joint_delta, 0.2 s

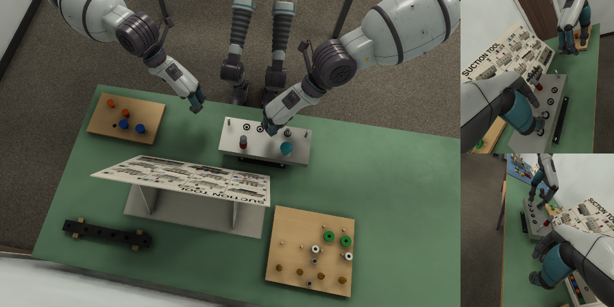R joints 123 68 -81 132 88 -59 8, 576 -148 899, 0 0 -100, 53 85 0, 32, tips 21 32 153, 34 84 155, 9 85 154. L joints -5 128 40 129 91 -32 27, 625 134 922, 0 0 -100, -71 71 0, 12, tips 21 -35 153, 23 -81 155, 9 -54 93. Torso joints 278. Base. Camera 1052 104 1772, -35 -10 -93, -19 98 -3

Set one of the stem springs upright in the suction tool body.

R500500500500500500500501t500500500i500500500 L507477493498520491462499t500501500i500500500m500500499
